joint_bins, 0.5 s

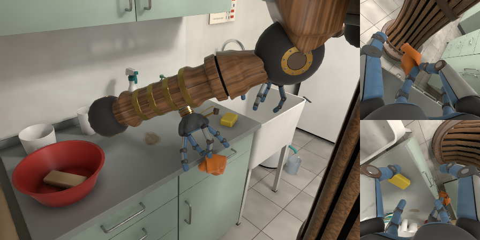R joints 80 89 -110 147 71 -67 -41, 412 -255 155, 10 21 -97, -35 92 16, 135, tips 0 -77 179, 78 0 179, 0 77 179, -77 0 179. L joints 43 67 -109 108 101 -95 70, 382 119 49, -67 0 -74, -74 0 67, 0, tips 0 10 176, 116 0 177, 7 -7 174, -116 0 177. Torso joints 460. Camera -154 727 664, 66 -57 -49, -65 -76 1

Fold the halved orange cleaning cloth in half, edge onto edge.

128 128 128 128 128 128 128 176 128 128 128 128 128 128 128 128 128 128 128 128 128 128 128 128 128 128 128 0 128 128 128 128 128 128 128 128 128 128 128 128 128
